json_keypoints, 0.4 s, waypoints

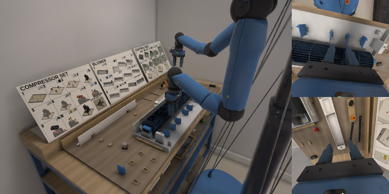R 603 -443 203, 0 0 -100, 100 -7 0, 51. L 367 115 122, 0 -1 -100, 1 100 -1, 34. Base. Camera -1 909 666, 50 -73 -46, -83 -56 -2
{"right": {"points": [603.7, -443.8, 323.2, 567.9, -440.9, 203.3, 638.5, -445.7, 203.0]}, "left": {"points": [366.7, 116.2, 242.2, 366.9, 142.3, 122.0, 366.6, 88.4, 122.3]}, "base": [0.0, 0.0, 0.000]}

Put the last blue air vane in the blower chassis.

{"right": {"points": [603.6, -443.7, 323.2, 567.8, -440.9, 203.4, 638.5, -445.7, 203.1]}, "left": {"points": [374.3, 269.8, 246.4, 374.8, 296.8, 126.4, 374.6, 242.9, 126.4]}, "base": [0.0, -0.1, 0.000]}
